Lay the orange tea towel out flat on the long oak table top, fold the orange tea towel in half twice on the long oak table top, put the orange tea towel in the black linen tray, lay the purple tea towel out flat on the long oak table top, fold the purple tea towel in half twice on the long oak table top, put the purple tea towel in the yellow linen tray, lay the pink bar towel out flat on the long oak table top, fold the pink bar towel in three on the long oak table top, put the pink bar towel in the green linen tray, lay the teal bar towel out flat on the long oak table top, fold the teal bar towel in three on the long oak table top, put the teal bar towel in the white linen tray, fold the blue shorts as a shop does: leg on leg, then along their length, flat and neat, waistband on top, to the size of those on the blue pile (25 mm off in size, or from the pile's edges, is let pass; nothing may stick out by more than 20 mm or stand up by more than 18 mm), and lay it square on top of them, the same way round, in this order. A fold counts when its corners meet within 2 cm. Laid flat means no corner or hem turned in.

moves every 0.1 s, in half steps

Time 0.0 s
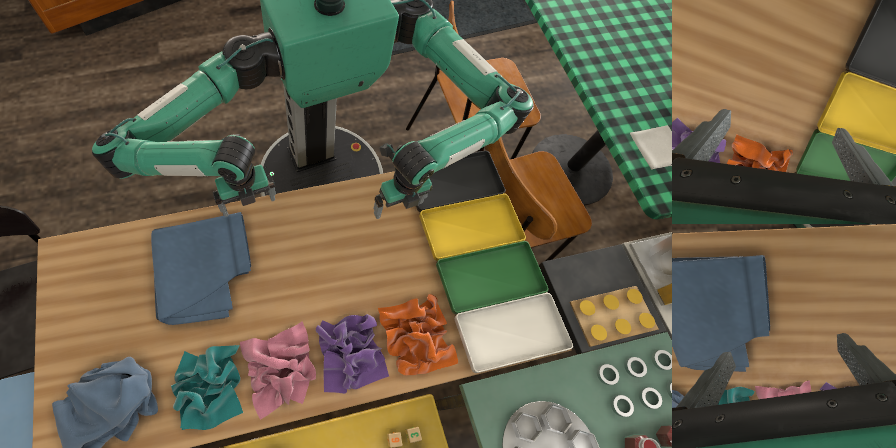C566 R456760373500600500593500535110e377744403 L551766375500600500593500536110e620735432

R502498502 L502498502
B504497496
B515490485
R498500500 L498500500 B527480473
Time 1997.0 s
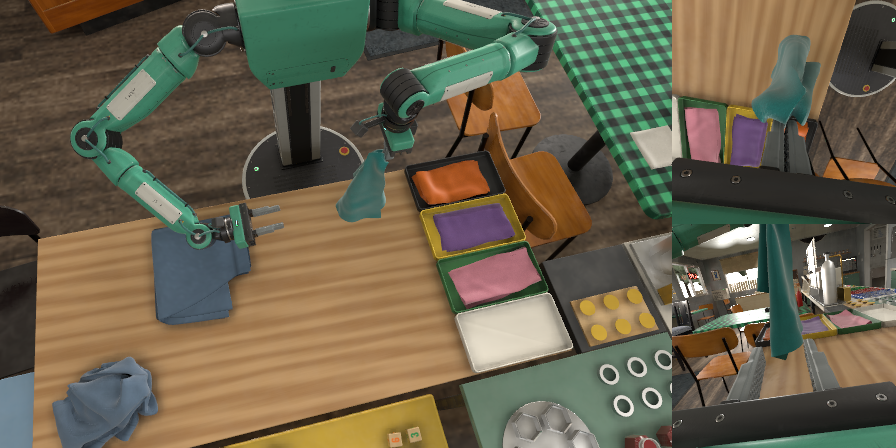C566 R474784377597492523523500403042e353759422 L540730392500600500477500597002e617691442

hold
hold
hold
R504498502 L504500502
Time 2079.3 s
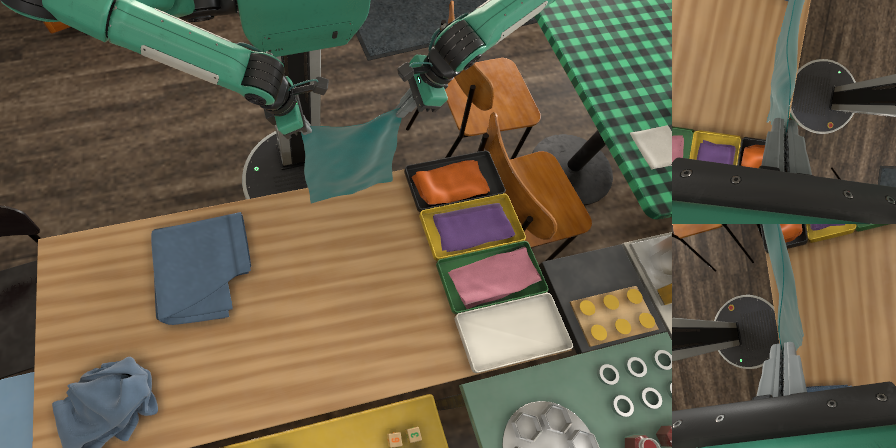C566 R492715400534592518523510403002e388629408 L545714412462593500477490597002e636656473

R477506572512500505500 L484506579512500501500
R479504574512500505500 L484504577512500501500
R481506572512500505500 L483506573512502499500
R481508570512498505500 L483508571514502499500
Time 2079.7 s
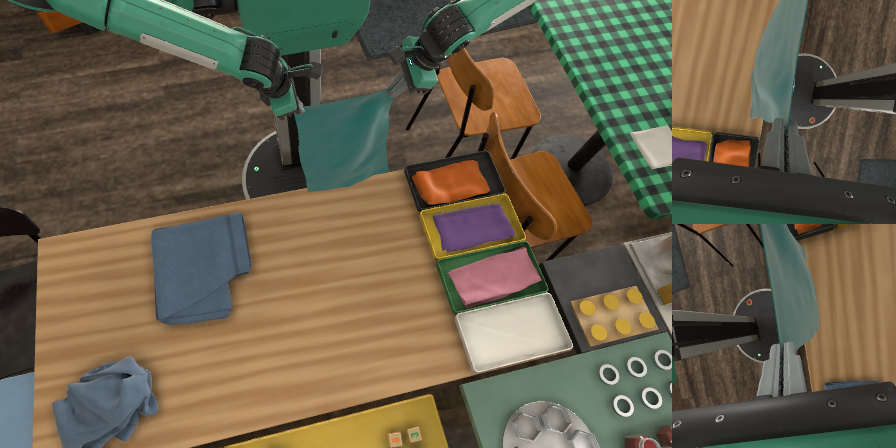C566 R488716415531592525522519404002e387628411 L542716428462592508477482596002e637656478

R481508570512498505500e499494506 L483508571514500501500e505500515
R481508566510500505500 L485508567512500501500
R488504545 L492504545
L496500518
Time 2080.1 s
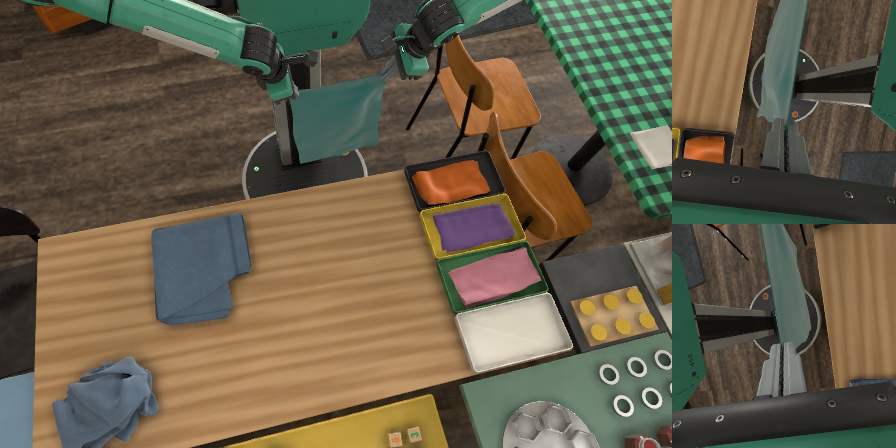C566 R485718428528591531522525406002e386626412 L539718441462591515478475594002e638657481

R498498502502500500500 L498498502
L498498498502500500500
hold
hold
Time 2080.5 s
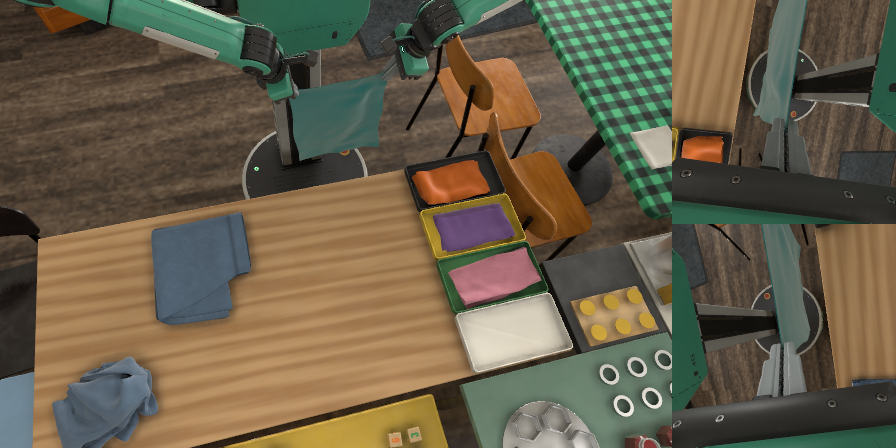C566 R485718428528591532522526406002e386626412 L539718440461591516478474594002e638657480

hold
hold
L500500504
hold
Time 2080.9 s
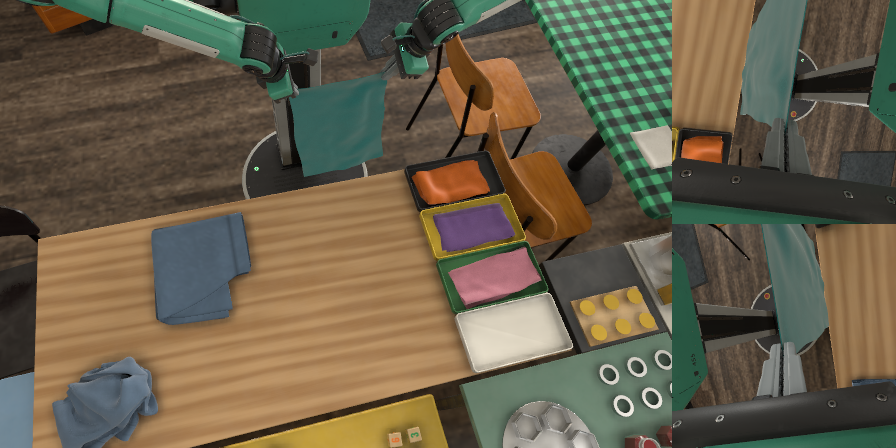C566 R485718428528591532522526406002e386626412 L539718441461591516478474594002e638657481

hold
hold
L498498504
hold
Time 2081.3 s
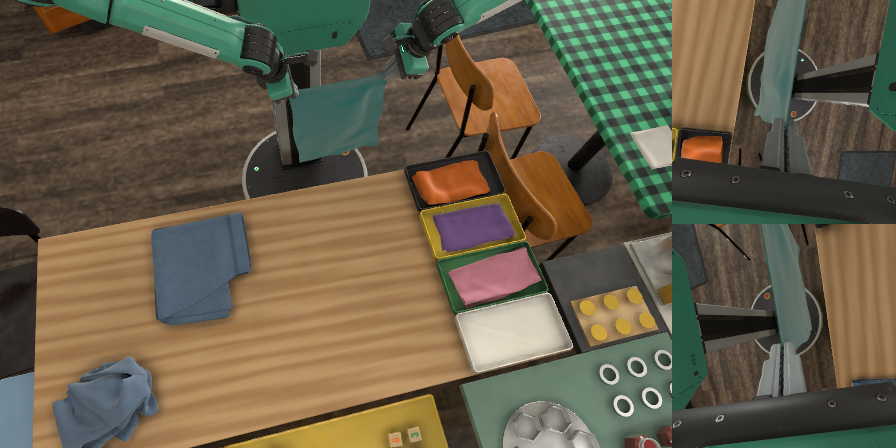C566 R485718428528591532522526406002e386626412 L539718441461591516478474594002e639657481

hold
hold
hold
R498502502 L500502502
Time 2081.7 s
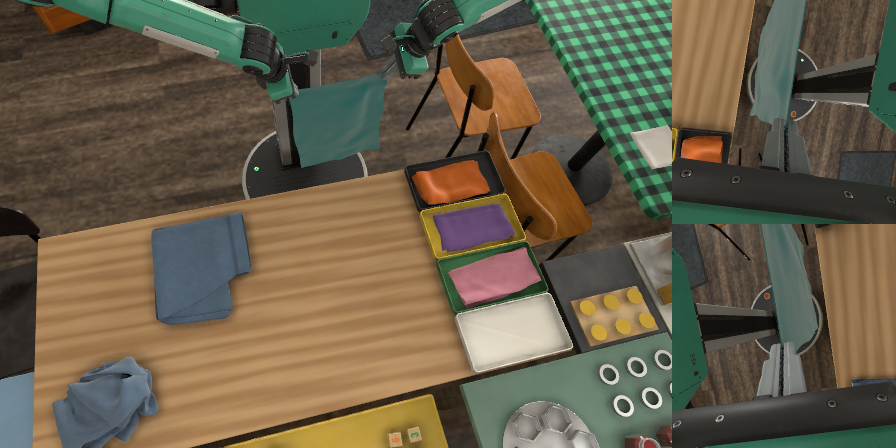C566 R485718428528591532522526406002e386626412 L539718441461591516478474594002e639657481

R498512502e502514496 L500512502e500512498
R500528502e502530496 L498526502e498528498
R500540502e502544496 L498540502e498540498
R498550502e505548494 L498550502e500546496
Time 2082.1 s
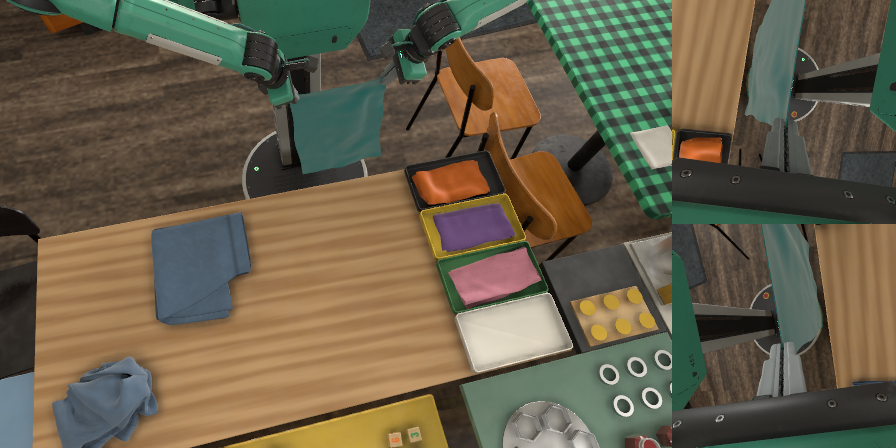C566 R485724428528591532522526406002e387631412 L539723441461591516478474594002e638662480

R498548502e503546494 L498548502e500546496
R498542502e502544496 L500542502e500544498
R498538502e500542498 L500538502e500542500
R498538504e500542498 L498538504e500540498
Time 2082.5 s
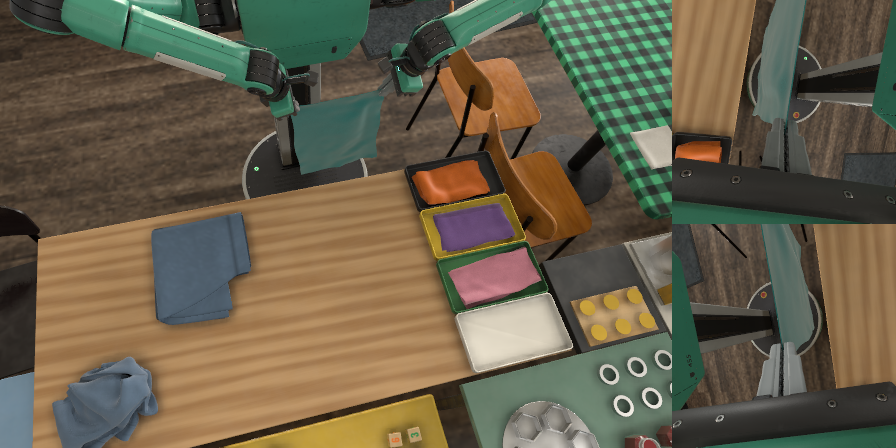C566 R485734428528591532522526406002e387641411 L539733441461591516478474594002e639671480

R500538504e502542498 L498538504e500540498
R500538502e502542496 L500538502e500540498
R498536500e500542498 L500536500e500540498
R498536502e500542498 L498536502e500540498
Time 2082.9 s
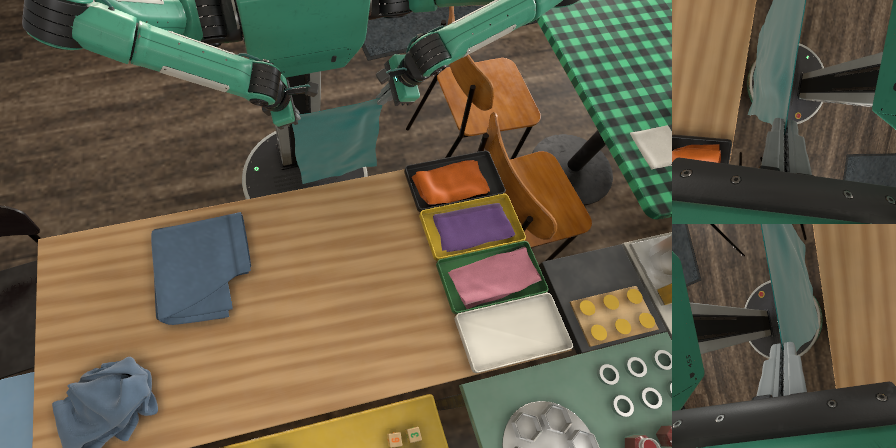C566 R485742428528591532522526406002e387649411 L539742441461591516478474594002e639680480

R498538502e502542498 L498538502e498540498
R498534502e500542500 L498532502e498538500
R498520502e496534504 L500520502e498530502
hold
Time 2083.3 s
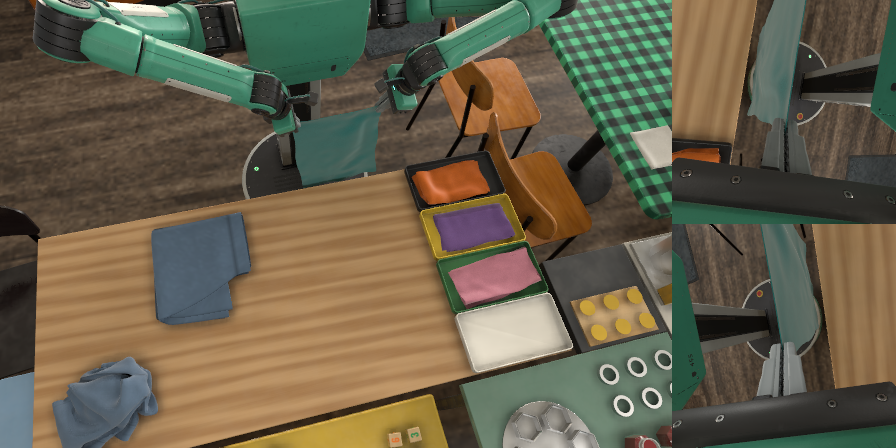C566 R485749428528591532522526406002e386657412 L539749441462591516478474594002e638688481

hold
hold
hold
hold
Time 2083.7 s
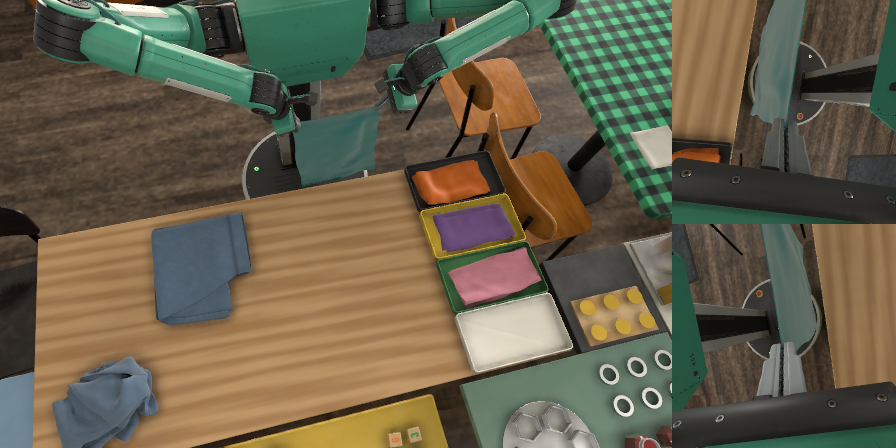C566 R485749428528591532522526406002e386657412 L539749441461591516478474594002e639688481

hold
hold
hold
hold
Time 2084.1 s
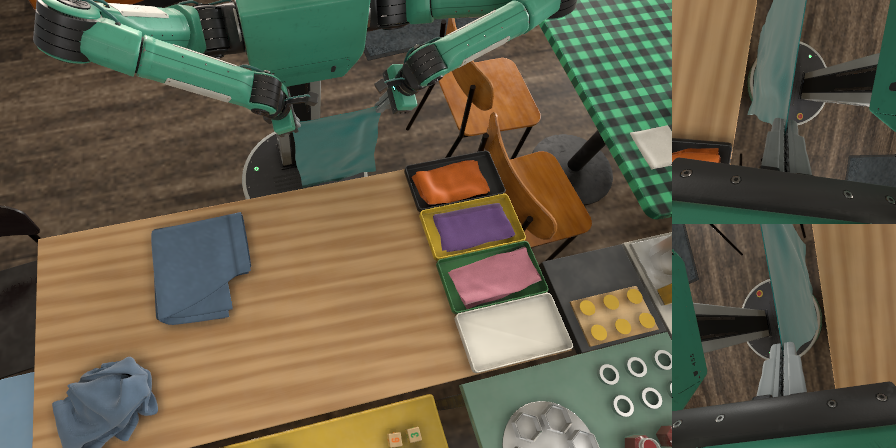C566 R485749428528591532522526406002e386657412 L539749441461591516478474594002e639688481

hold
R500520504510498505500 L496518504510500501500
R499540506517498508500 L495538506520500502500
R502550504521498510500 L496546504524502502500
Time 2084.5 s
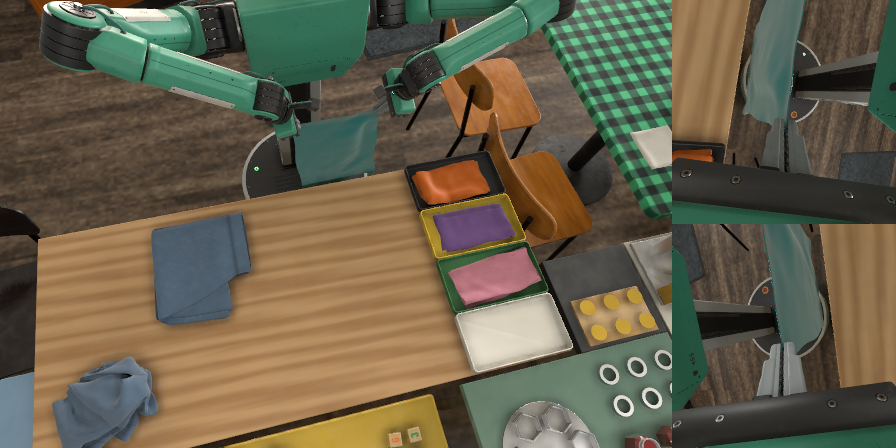C566 R485753429524589538522533408002e389661408 L538753442461589522478467592002e638690477

R502548500521498510500 L496546502522502500500
R503544488516498506500 L501544492516500502500
R505540474510500503500e521536468 L506540477510500501500e493518471
R505540466506500503500e517540468 L509540467506500501500e491516469
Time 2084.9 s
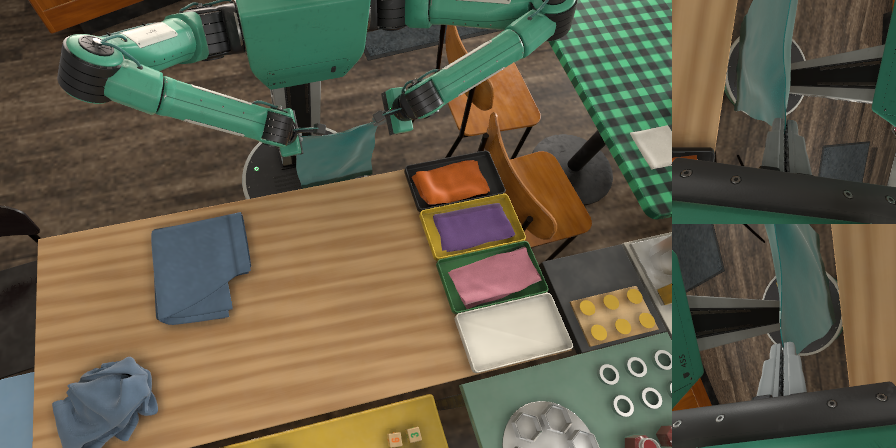C566 R486763425520585549521545413002e395669399 L539763439460585534479455587002e637694470

R508540465506500503500e508560461 L512540463506500501500e491518467
R510540463508500501500 L510542461508500503500e491522467
R510542461508502501500 L510542461506500503500
R510540457 L510540457504500500500
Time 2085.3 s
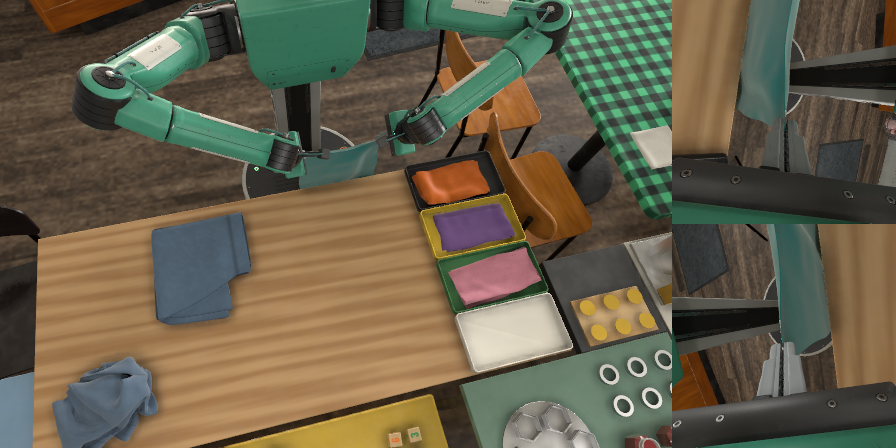C566 R488772417519582553520550416002e397681392 L541772430459582539480450585002e635699463

R511538451502500500500 L511538449
R511538447 L509538445502500500500
R511540445502500500500 L509538445
R511540445e528536479 L509538445502500500500e478520460
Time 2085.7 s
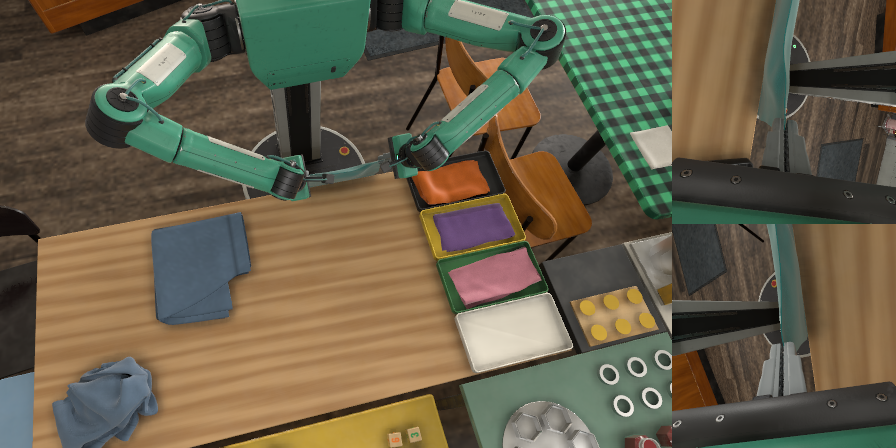C566 R490781405518582555520552417002e401689387 L544781418459581540480449583002e631704455

R513540445502500500500e524548478 L511540445e478520460
R513540445e516562477 L513540445502500500500e478524462
R511540447e518560482 L514540443
R512536443500500500500e526544484 L514536441
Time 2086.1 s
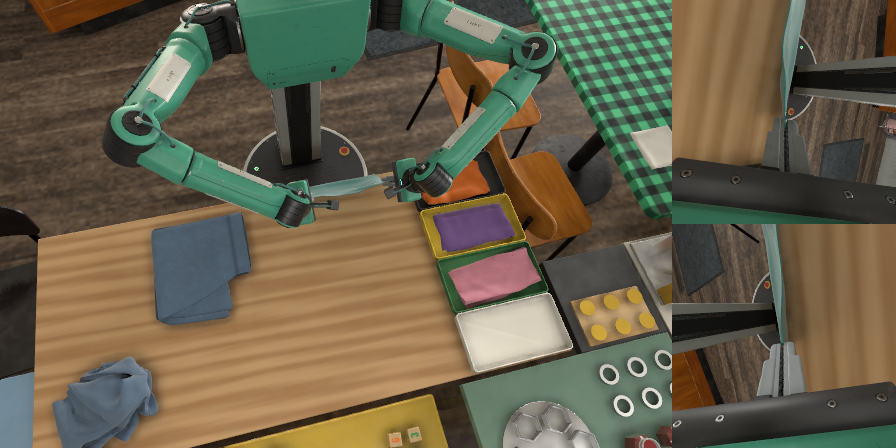C566 R493790393518581556520553417002e405700383 L547790406458581542481447583002e627709447

R514534439 L512534441
R514532439 L512532439
R514534443 L512534439
R516532443 L512532439
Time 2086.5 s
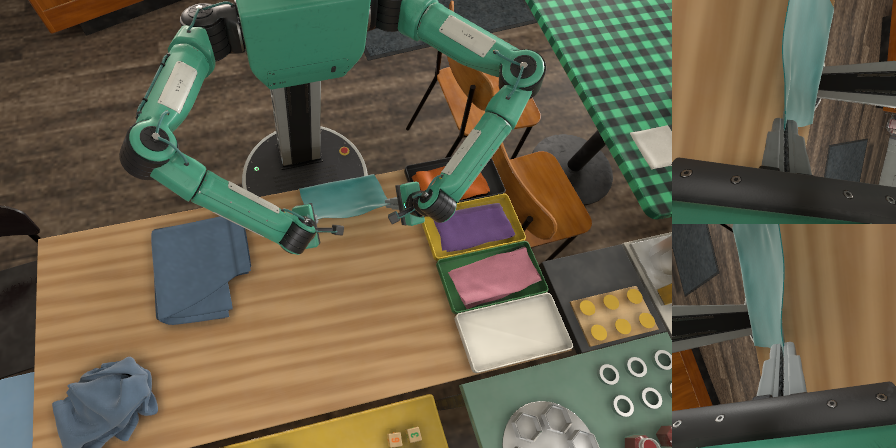C566 R497798380518581556520553418002e411708380 L550797392458581542481447583002e621715440

R516532443 L514532441
R516532441e547538493 L514532441e464528462
R516534439e551538493 L514532441e460528462
R514532437496502500500 L514528439496500498500
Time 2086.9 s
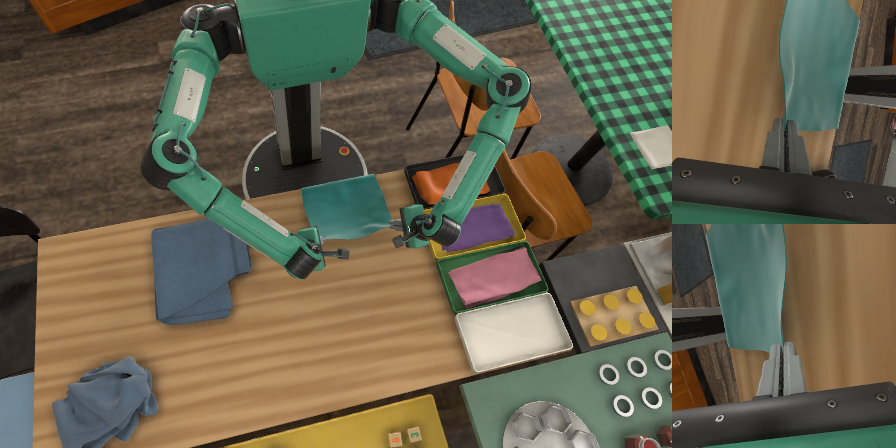C566 R500805366518581556520553418002e420715378 L553804379458581542481447583002e613721432

R514530437494502499500 L516528437494500497500
R514530435494500499500 L516528437494500497500
R514528435492500499500 L514524435494498499500
R512528435492500497500 L514526435492498499500
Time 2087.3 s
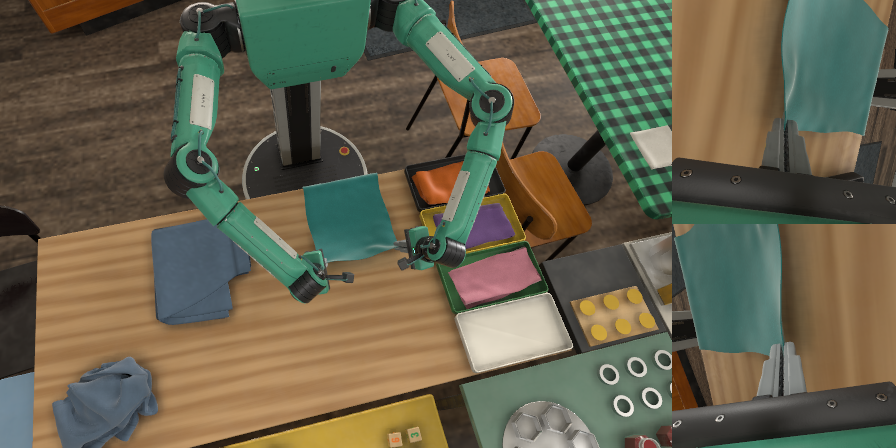C566 R503812352519583553520550416002e430724378 L556811365459582539480450584002e604727425

R512526437492500497500 L514526435492500497500
R514522441492500499500 L514524439492500497500
R515518447492500499500 L511520445492500497500
R513516453492500499500 L511516453492500497500
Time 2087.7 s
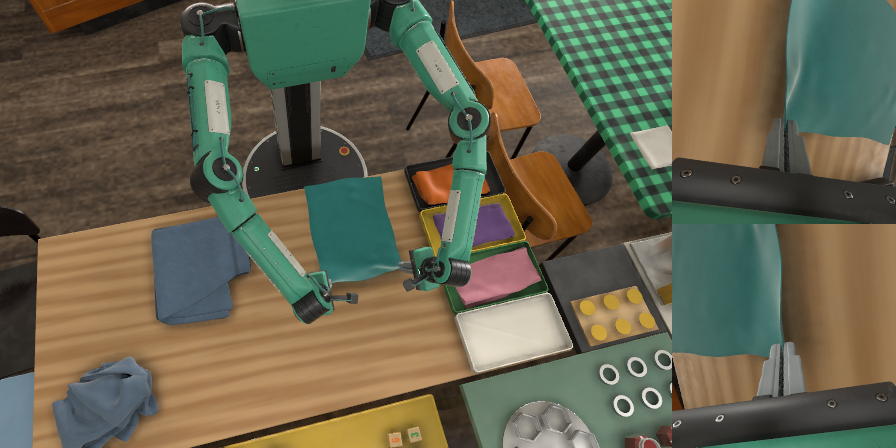C566 R506817339520585549521545413002e442733380 L560816351459585535479455587002e592735419

R510516457494500499500 L510514457494500497500
R507510469494500499500 L507510469494500497500
R503504488e558538524 L501504488
R498496502498500500500e525518511
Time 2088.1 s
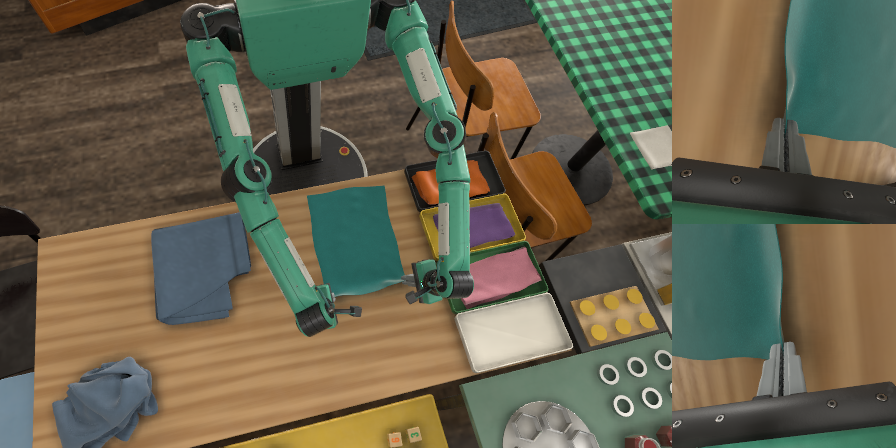C566 R508820331520586546521542412002e456742385 L561819343460586532479458588002e579741415

Re514512505
hold
L497498506
hold
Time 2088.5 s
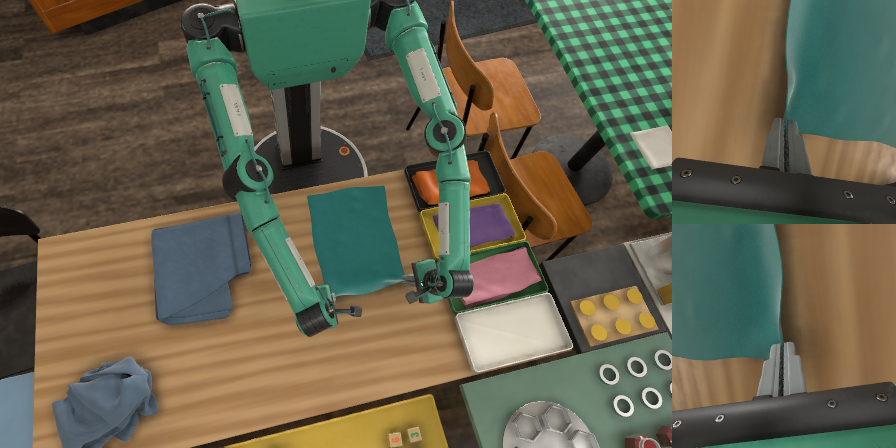C566 R509820331520586546521542412002e456743385 L561819343461586532479458588002e579741415

hold
hold
R494488518498502500500 L499490514498502500500
R491478529496504500500 L496486520496504500500
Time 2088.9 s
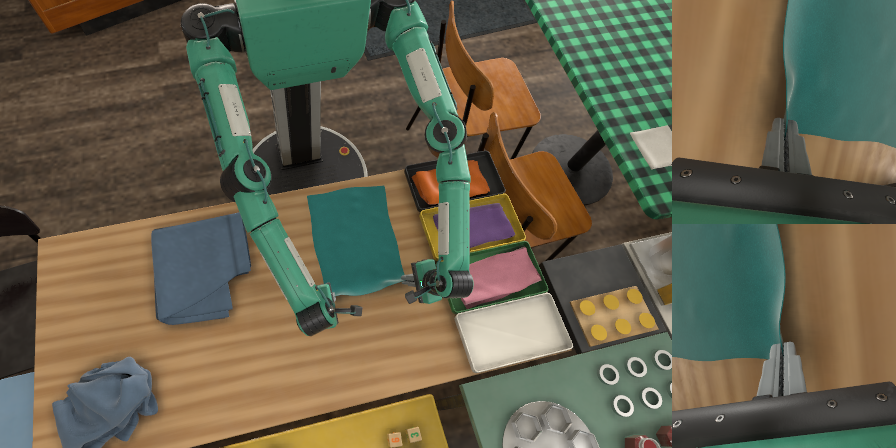C566 R509820332520587546521542412002e452740383 L561819344461586532480458589002e581740416

R487468535494506497500 L496480524494504499500
R488464539494506497500 L493478529492506499500e547464515
R490460541492506497500 L495476532492506499500
R492458541492506497500 L493476531492506499500
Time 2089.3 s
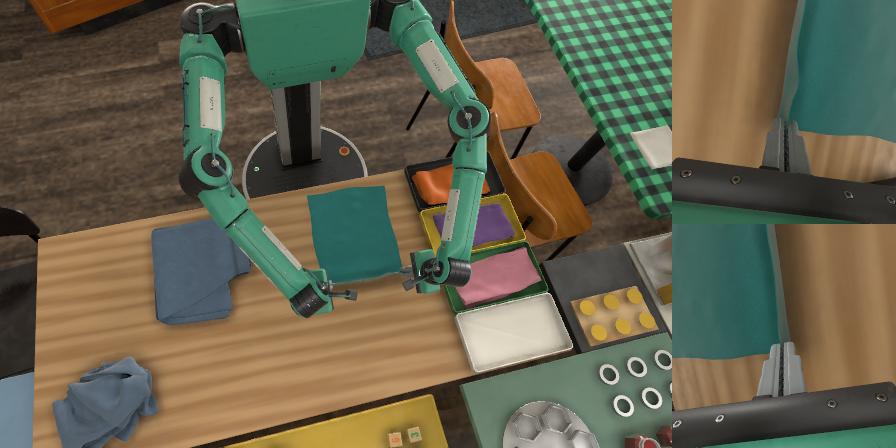C566 R506813339523589540518537409002e434725378 L560815349463588529483463591002e594731420

R490458541492506499500 L491476531492506497500
R488456543492504499500e456444502 L492466535490504497500
R488454545488502497500e459438504 L492458541488502499500
R489452547486500497500 L493454546486500499500
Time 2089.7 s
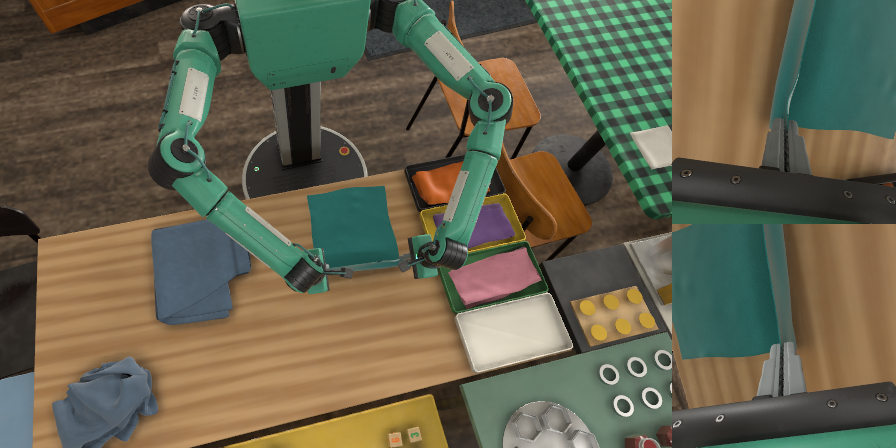C566 R504804348526591533515530406002e422711378 L559808356465591523485470594002e606722426

R491452547486500499500 L491456547486500499500
R492454545488500499500 L493458548488500499500e539456534
R492454543488500497500 L493456546488500499500
R492454543486500497500e465466513 L493454546486500499500
